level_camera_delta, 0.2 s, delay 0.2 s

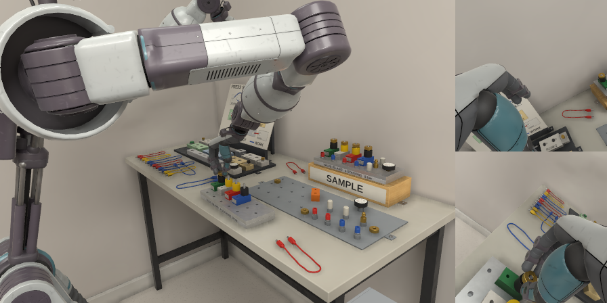R -52 424 1180, -5 100 5, -63 -7 77, 16, tips 20 39 153, 33 75 155, 9 76 154. L 51 47 1351, 0 100 0, -79 0 -62, 119, tips 22 14 152, 30 -130 154, 6 -130 154. Camera 1372, -2 29 96, 100 7 0

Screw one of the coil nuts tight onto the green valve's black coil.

R500499500500492499501t500499500i500501500m500501500 L499499500
